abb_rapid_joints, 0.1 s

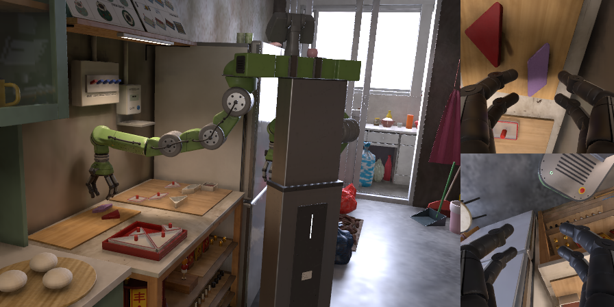R joints -12 -51 71 97 70 -159 -36, 326 -146 109, 0 0 -100, -46 89 0, 60, tips 18 -38 147, 18 37 147, -18 37 147, -18 -38 147. L joints 54 33 30 35 138 122 -45, 412 655 75, 0 -1 -100, 63 77 0, 52, tips 18 34 146, 18 -33 147, -18 -34 146, -18 34 147. Torso joints 700. Base. Camera -1296 929 616, 87 -45 -20, -45 -89 5
T_ROB_R: MoveAbsJ [-11.6,-51.1,71.4,96.6,69.8,-158.9,-35.8], vmax, fine, tool0;
T_ROB_R: g_MoveTo 59.7;
T_ROB_R: Set_thumb [18.4,-38.3,146.7];
T_ROB_R: Set_index [18.4,37.4,146.8];
T_ROB_R: Set_middle [-18.4,37.4,146.8];
T_ROB_R: Set_ring [-18.4,-37.7,146.8];
T_ROB_L: MoveAbsJ [54.1,33.0,29.7,35.4,138.3,121.7,-45.4], vmax, fine, tool0;
T_ROB_L: g_MoveTo 51.7;
T_ROB_L: Set_thumb [18.3,34.3,146.1];
T_ROB_L: Set_index [18.4,-33.4,146.8];
T_ROB_L: Set_middle [-18.4,-34.0,146.1];
T_ROB_L: Set_ring [-18.4,33.7,146.6];
Set_torso [700.0];
Set_base [0.0,0.0,0.0];

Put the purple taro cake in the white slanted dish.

T_ROB_R: g_MoveTo 60.1;
T_ROB_R: Set_thumb [18.4,-38.1,146.7];
T_ROB_R: Set_index [18.4,37.8,146.8];
T_ROB_R: Set_middle [-18.4,37.8,146.8];
T_ROB_R: Set_ring [-18.4,-38.0,146.8];
T_ROB_L: MoveAbsJ [54.1,33.1,29.3,35.4,138.6,121.2,-45.0], vmax, fine, tool0;
T_ROB_L: g_MoveTo 52.0;
T_ROB_L: Set_thumb [18.3,35.0,146.0];
T_ROB_L: Set_index [18.4,-33.6,146.8];
T_ROB_L: Set_middle [-18.4,-34.3,146.2];
T_ROB_L: Set_ring [-18.4,34.0,146.7];
Set_base [-0.1,0.0,0.0];
